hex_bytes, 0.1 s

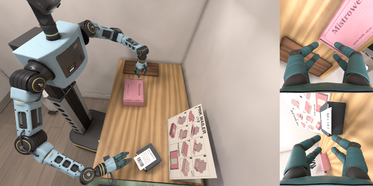R -21 844 174, 83 34 44, -30 94 -16, 26, tips 18 -21 131, 19 21 131, -19 21 131, -19 -21 131. L 56 794 819, 0 100 0, -82 0 -57, 38, tips 19 27 131, 19 -27 131, -19 -27 131, -19 27 131. Base. Camera 950, 5 79 61, 100 -6 0

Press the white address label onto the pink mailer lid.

88A8478618267D37EEC34800800800800800800800800800800800800800800800800800800A7B800800800800800800800800800800800800800800800
